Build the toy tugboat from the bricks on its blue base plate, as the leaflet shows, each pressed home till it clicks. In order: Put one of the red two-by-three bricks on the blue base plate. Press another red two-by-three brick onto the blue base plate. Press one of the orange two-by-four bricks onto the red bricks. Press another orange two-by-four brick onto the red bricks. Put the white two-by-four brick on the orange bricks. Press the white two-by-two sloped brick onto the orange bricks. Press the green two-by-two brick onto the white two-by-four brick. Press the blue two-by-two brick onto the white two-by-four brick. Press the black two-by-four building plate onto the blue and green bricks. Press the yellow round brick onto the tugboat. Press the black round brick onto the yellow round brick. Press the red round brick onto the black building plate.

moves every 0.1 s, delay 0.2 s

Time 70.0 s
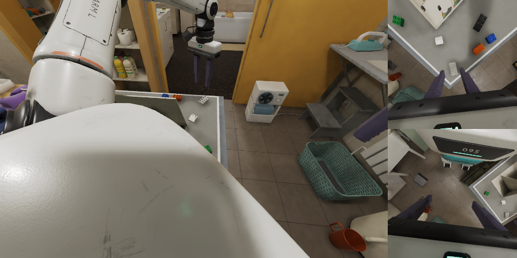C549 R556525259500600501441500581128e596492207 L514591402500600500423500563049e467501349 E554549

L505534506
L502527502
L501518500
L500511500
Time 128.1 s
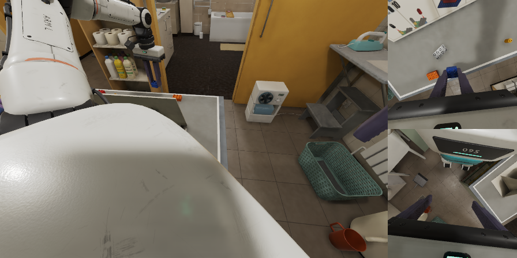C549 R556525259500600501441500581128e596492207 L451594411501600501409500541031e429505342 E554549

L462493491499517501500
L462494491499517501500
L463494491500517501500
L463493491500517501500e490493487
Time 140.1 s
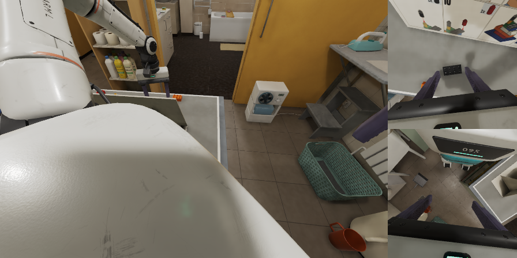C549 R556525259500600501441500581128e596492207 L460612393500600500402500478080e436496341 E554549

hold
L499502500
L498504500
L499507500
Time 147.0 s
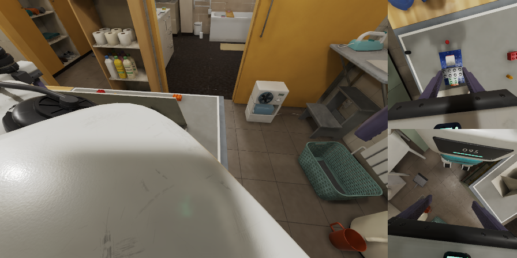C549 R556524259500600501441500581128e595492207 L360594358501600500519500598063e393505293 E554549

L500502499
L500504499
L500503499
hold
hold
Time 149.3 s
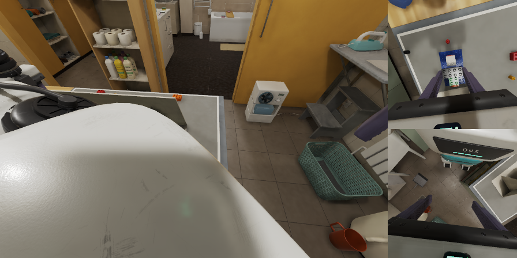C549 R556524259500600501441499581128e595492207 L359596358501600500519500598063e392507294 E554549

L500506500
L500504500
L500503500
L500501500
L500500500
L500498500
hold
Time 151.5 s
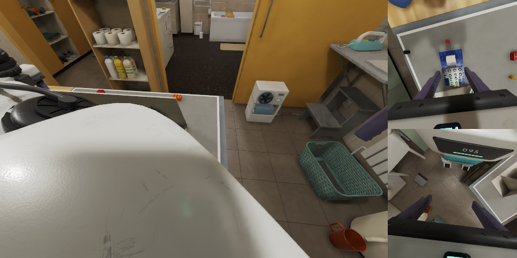C549 R556524259500600501441500581128e596492207 L360595357501600500519500598077e393506293 E554549

L503466504500500500460
L505460507500500500460
L506458511e510484508
L507459513500500500463
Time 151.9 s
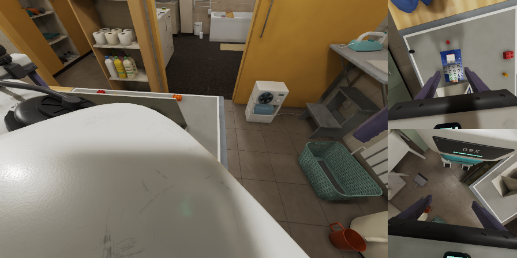C549 R556525259500600501441500581128e596492207 L361583359501600500519500598077e395501293 E554549

L508459515
L509459515
L514461515e513487515
L520464515
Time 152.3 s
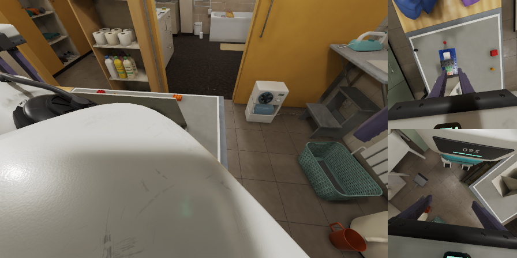C549 R556525259500600501441500581128e596492207 L363564364501600500519500598034e400495299 E554549

L528470514
L534476513
L538481512
L540485511
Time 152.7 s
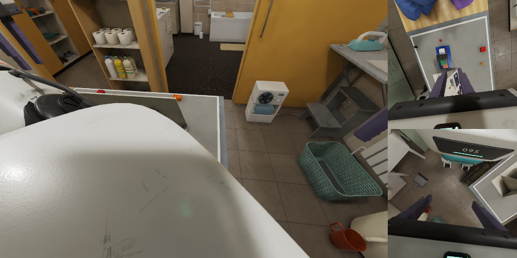C549 R556524259500600501441500581128e595492207 L374550371501600500519500598034e406488303 E554549

L541487511
L540488510e504496502
L534489508
L526492507e501500504
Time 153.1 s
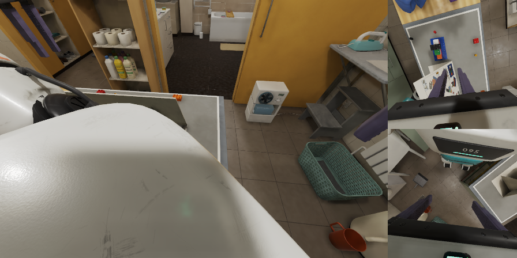C549 R556524259500600501441500581128e595492207 L389543375500600500519500598034e409484303 E554549

L518494505
L511497503
L505499501
hold
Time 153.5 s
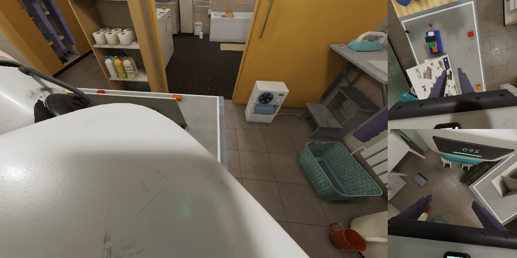C549 R556525259500600501441500581128e596492207 L401540378500600500519500598034e410484305 E554549

hold
hold
B500500497
B500500488
B500500476
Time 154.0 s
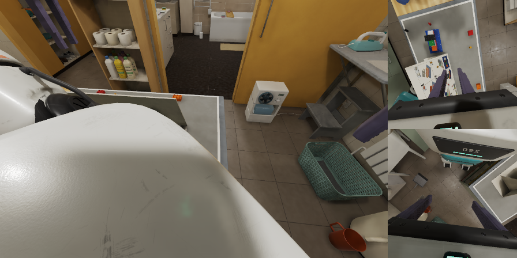C549 R556525259500600501441500581128e596492207 L402540379501600500519500598034e410484305 E554549

L501500501 B500500464
L502499501 B500500453
R501500499 B500500443
L501500500 B500500435
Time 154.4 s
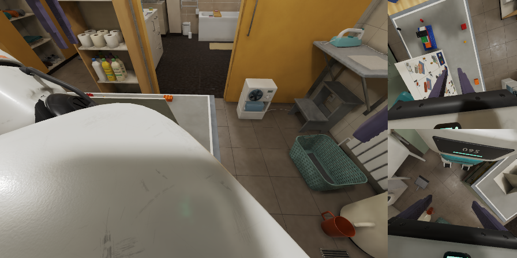C549 R556525259500600501441500581128e596492207 L402540379501600500519500598034e411484305 E554549

B500500430
L501500500 B500500426
B500500424
B500500425
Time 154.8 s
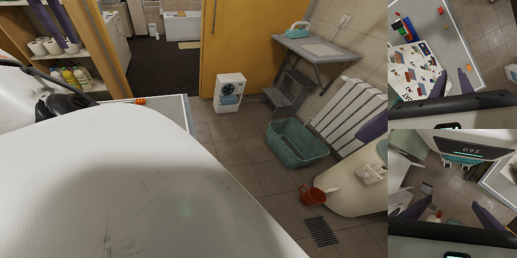C549 R556525259500600501441500581128e596492207 L403540379501600500519500598034e411484305 E554549

B500500428
B500500433
B500500439
L499500500 B500500448
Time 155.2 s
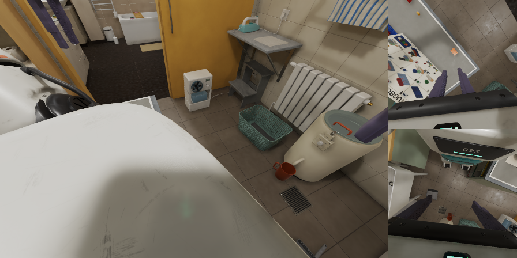C549 R556525259500600501441500581128e596492209 L403539379501600500519500598034e408484303 E554549

B500500458
B500500470
R499500501 L499500500 B500500482
L498500499 B498500494
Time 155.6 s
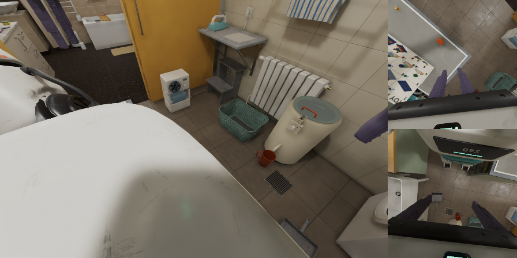C549 R556525259500600501441499581128e596492207 L403539379501600500519500598034e411484305 E554549

B490500500
B477500501
B463500500
L497500498 B451500500
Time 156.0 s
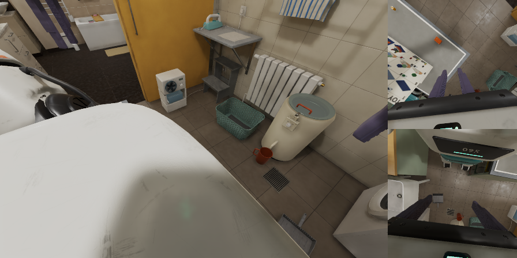C549 R556525259500600500441500581128e595492206 L402539378500600499519500598034e410484304 E554549

B443500500
B440500500
B442500500
B447500500
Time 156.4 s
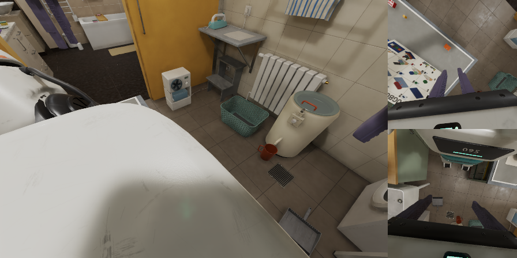C549 R556525259500600501441500581128e596492207 L402540379501600500519500598034e410484305 E554549

B455500500
B467500500
B481500500
B494500501
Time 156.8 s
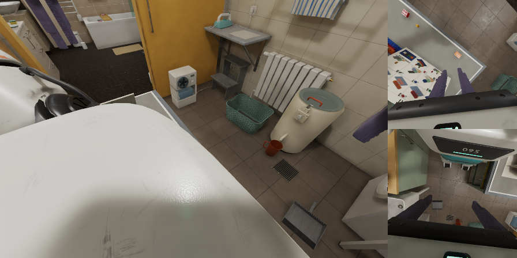C549 R556525259501600501441500581128e598492208 L402540379501600500519500598034e412484306 E554549

B501500508
B502500519
B500500530
L497500499 B499500540
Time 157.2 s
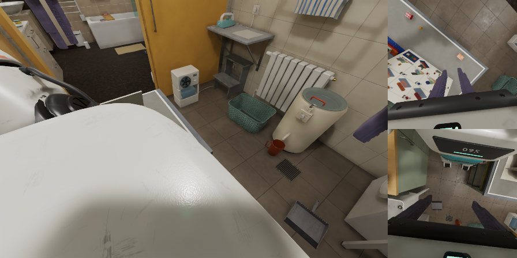C549 R556525259500600501441500581128e595492207 L402539379501600500519500598034e410484305 E554549

L498500499 B499500550
R500500501 B500500558
L499500500 B500500565
B500500571
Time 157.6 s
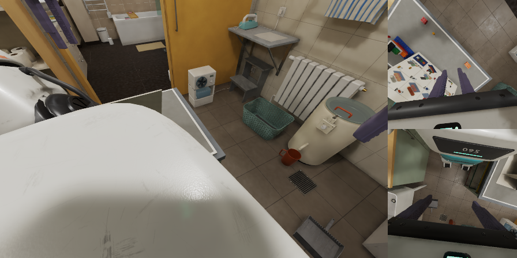C549 R556525259500600501441500581128e596492207 L402539378501600500519500598034e410484305 E554549

R499500500 B499500575
B499500577
L500500499 B500500578
B501500577
